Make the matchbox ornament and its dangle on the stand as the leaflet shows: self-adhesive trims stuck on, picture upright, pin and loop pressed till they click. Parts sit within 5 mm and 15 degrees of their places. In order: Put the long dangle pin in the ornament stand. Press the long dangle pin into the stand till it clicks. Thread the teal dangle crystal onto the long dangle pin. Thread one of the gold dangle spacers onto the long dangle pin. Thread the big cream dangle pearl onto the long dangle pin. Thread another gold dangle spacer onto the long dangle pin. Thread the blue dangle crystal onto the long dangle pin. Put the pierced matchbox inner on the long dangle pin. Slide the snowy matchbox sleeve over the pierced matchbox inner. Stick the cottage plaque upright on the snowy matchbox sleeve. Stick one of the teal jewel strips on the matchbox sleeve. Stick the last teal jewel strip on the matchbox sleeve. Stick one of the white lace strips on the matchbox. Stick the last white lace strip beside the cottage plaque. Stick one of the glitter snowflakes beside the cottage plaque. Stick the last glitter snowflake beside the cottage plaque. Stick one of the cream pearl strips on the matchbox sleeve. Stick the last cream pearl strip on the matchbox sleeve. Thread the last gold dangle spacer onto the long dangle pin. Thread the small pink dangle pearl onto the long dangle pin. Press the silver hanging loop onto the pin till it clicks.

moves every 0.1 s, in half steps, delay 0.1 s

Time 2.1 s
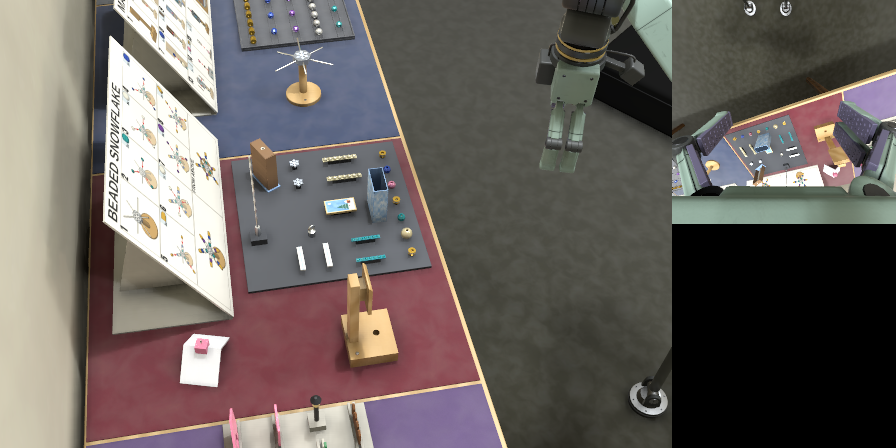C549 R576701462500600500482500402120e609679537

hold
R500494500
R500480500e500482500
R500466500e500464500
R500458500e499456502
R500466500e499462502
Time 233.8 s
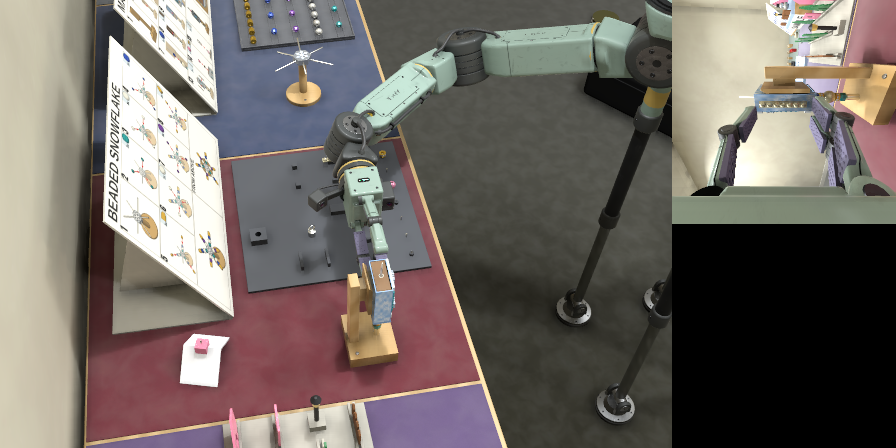C549 R513742443519509402497600508071e559748572

R493508553517478523500
R493510553518476526500
R493510551518474526500
R493512551520476527500
R494510549520476527500
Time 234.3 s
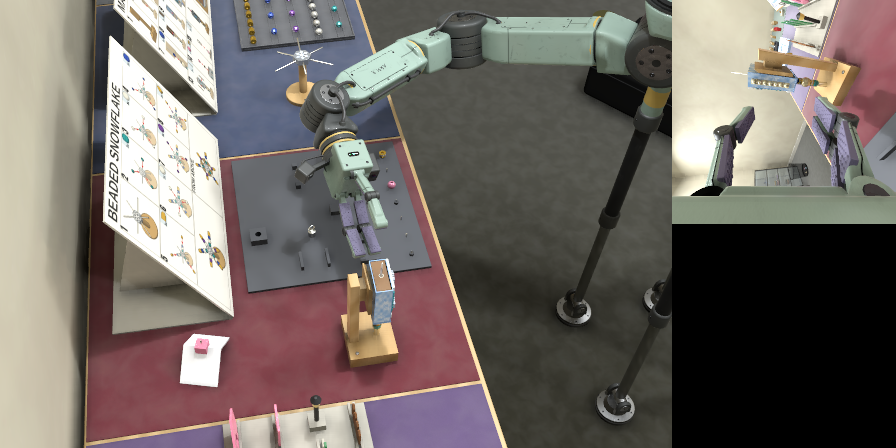C549 R511744457533528410473594519074e557738573

R493512551520474527500
R493510551519474524500
R493512551519476524500
R493510553520476527500
R493512553520474527500
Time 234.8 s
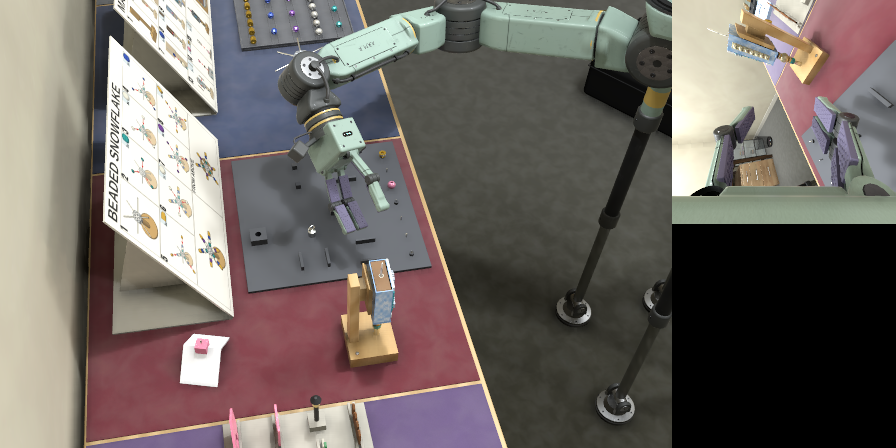C549 R510748471542551425447581526074e555728572

R493512553520476527500
R492514555520474527500
R491514557518476526500
R491516557521476525500
R491518558521476525500e503462508
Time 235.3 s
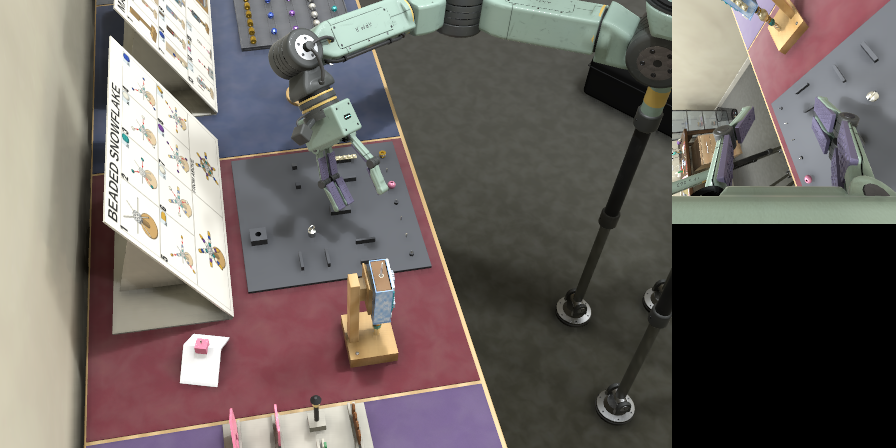C549 R507751485541572444425561523074e554719572

R489518558518476526500
R488520560518476526500
R490520560521476525500
R490520560520474527500
R487518562520474527500
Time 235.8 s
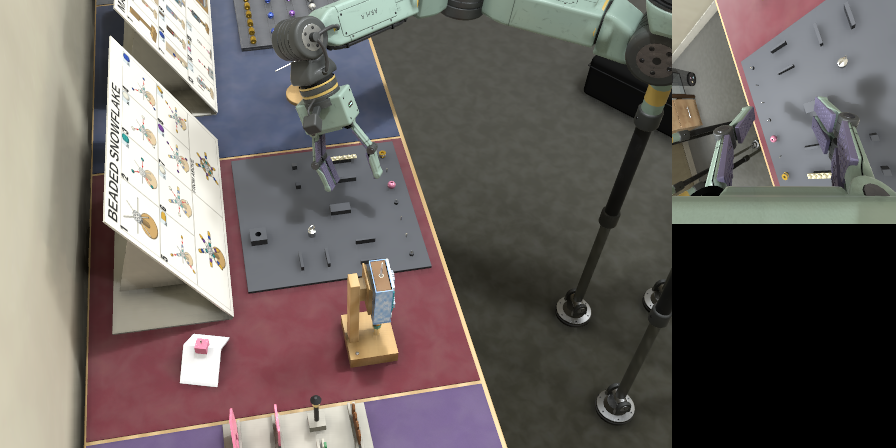C549 R505756501533588466409539514074e556712576

R488518560518476526500
R488518560519478524500
R488520560519476524500
R488520560520476527500
R489518558518478526500
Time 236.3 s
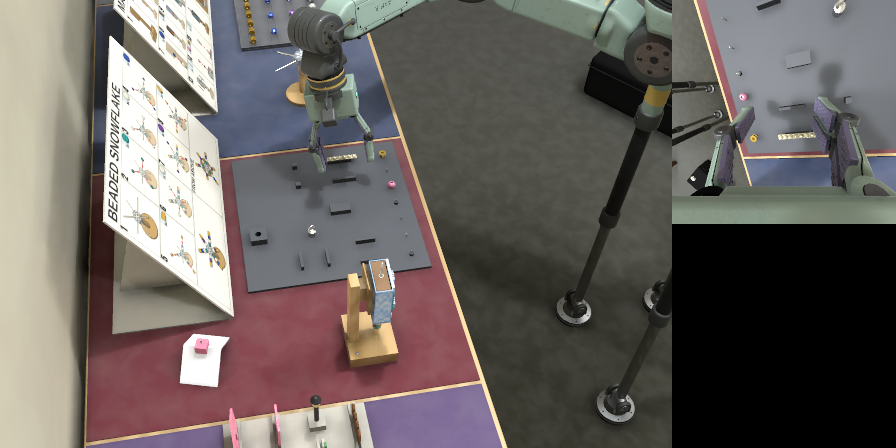C549 R501761516516598487401515496074e561708584

R489514551517478523500
R491512540513484516500
R494508528508490512500
R497504514504494506500
hold
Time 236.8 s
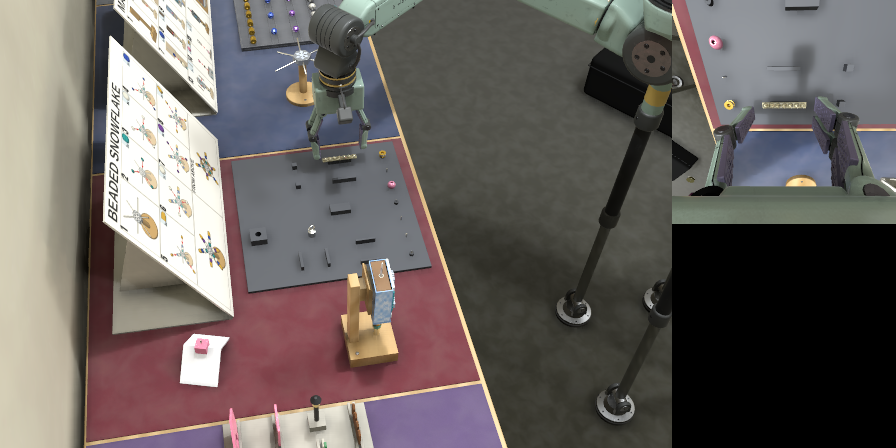C549 R499764527500600500401500483074e565705590

R501500498
hold
hold
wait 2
R500502500
R500510500
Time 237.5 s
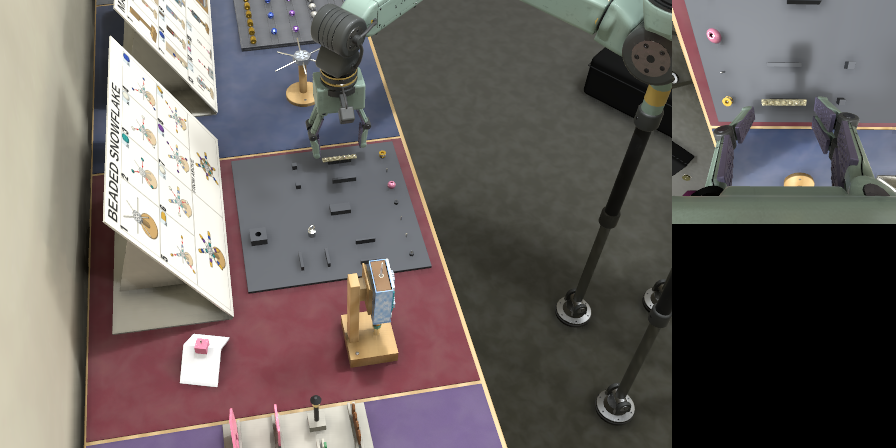C549 R499764527500600500402500482074e565705589

R500520500
R500524500
R500516500
R500508500
R500504500
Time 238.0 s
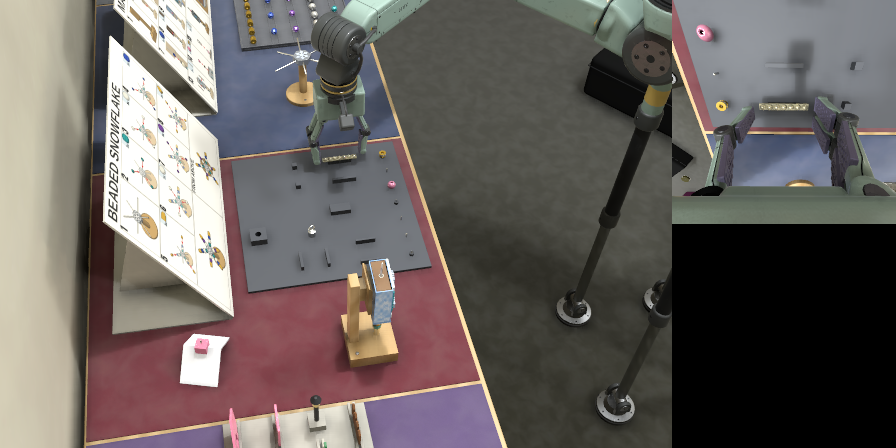C549 R499769527500600500402500482074e564707590

hold
hold
R500500500500502500486
hold
R500500500500500500500
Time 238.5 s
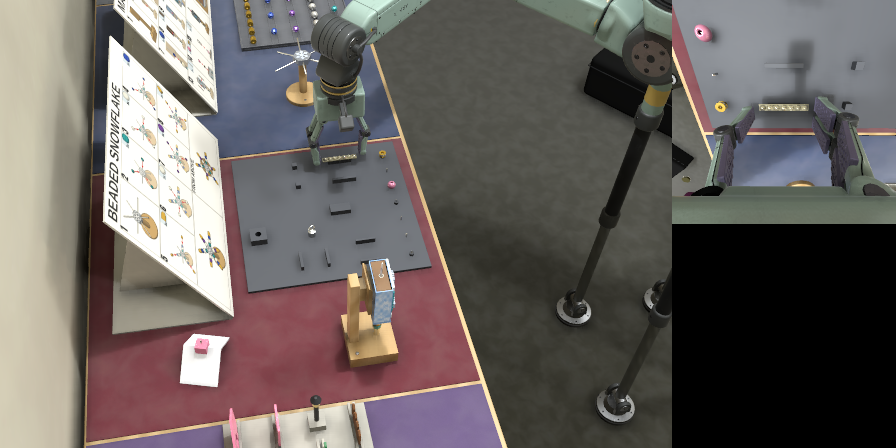C549 R499769527500600500401500483071e564708590

hold
hold
hold
R502502501500500500497
hold
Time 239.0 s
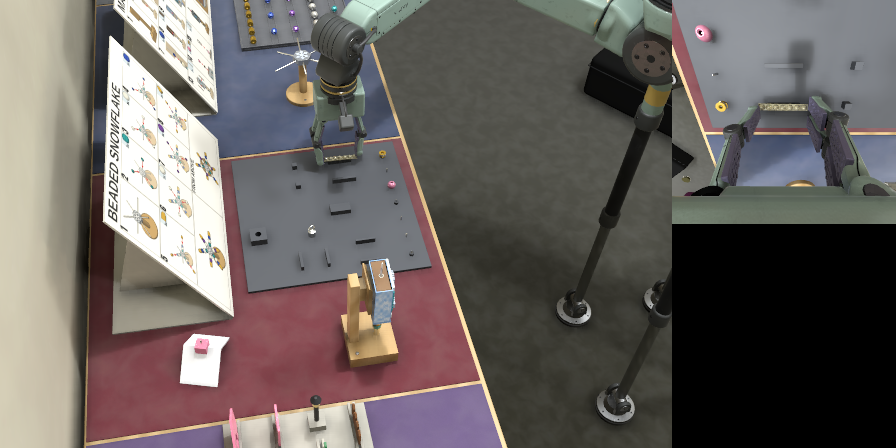C549 R499769527500600500401500483060e564707590

R500502500500500500490
R500502500500500500504
hold
R502502501500500500506
hold
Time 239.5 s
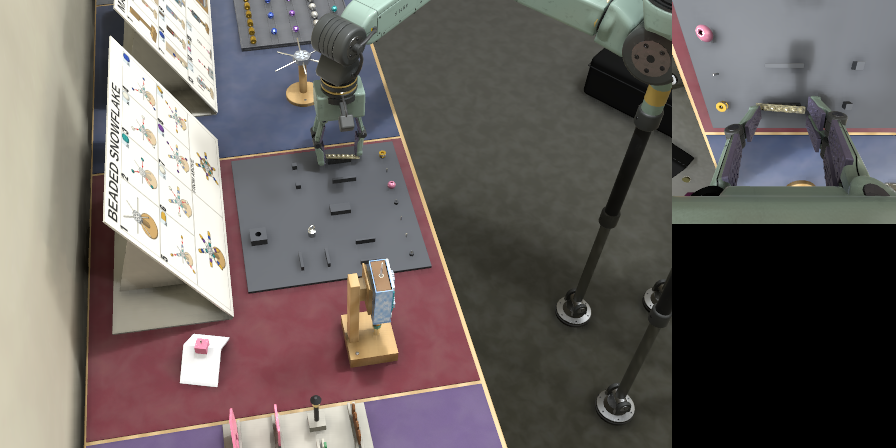C549 R499769527500600500401500483062e565708590

hold
hold
hold
hold
R500502500
R500504500
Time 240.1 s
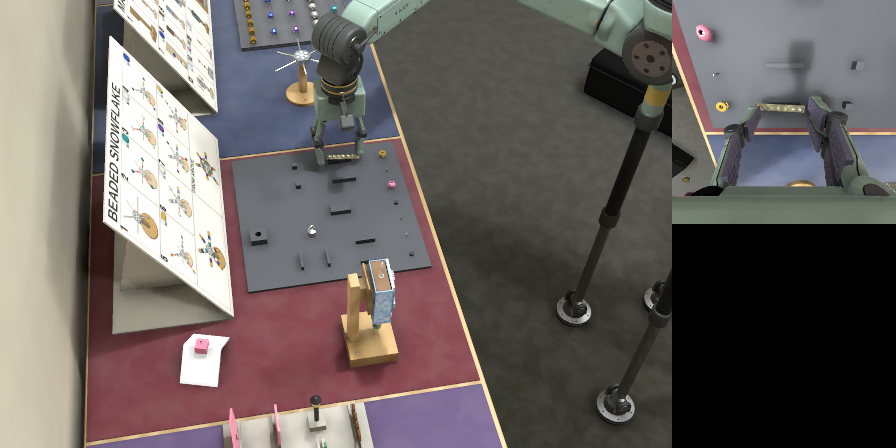C549 R499769527500600500401500483060e565708590

R500504500
hold
hold
R500500500500500500514
hold
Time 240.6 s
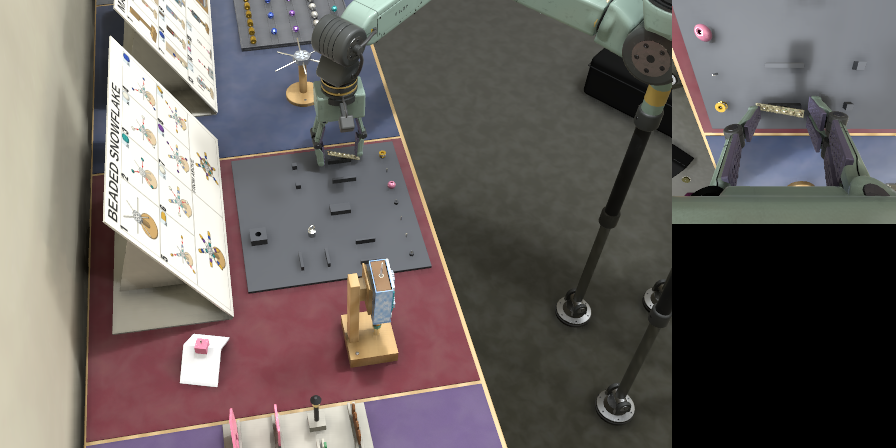C549 R499769527500600500401500483060e565708590

hold
hold
hold
hold
hold
R500496500
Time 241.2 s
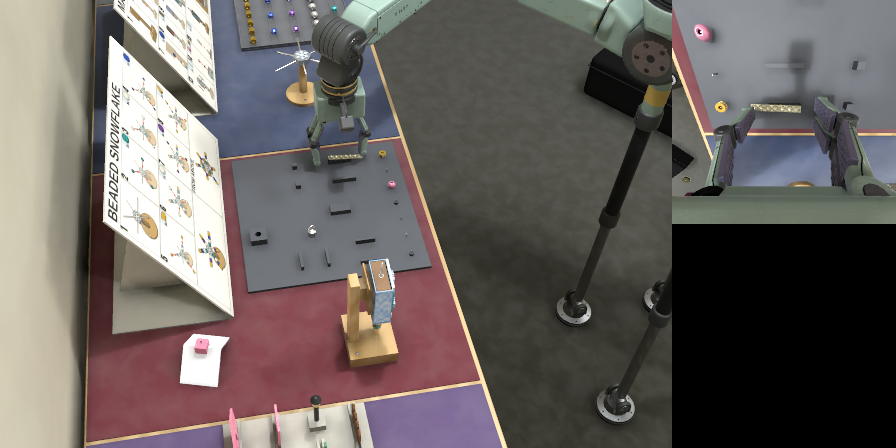C549 R499769527500600500401500483074e565708590

R500490500
R500486500
R500486500
R500490500
hold
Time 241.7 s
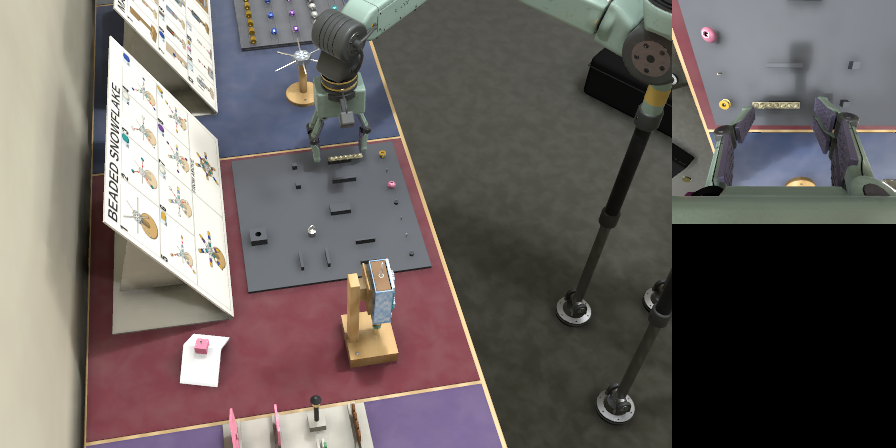C549 R499766527500600500401500483074e565706590

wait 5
R502504501
R504510501
R506514502
R506514502
R504510501
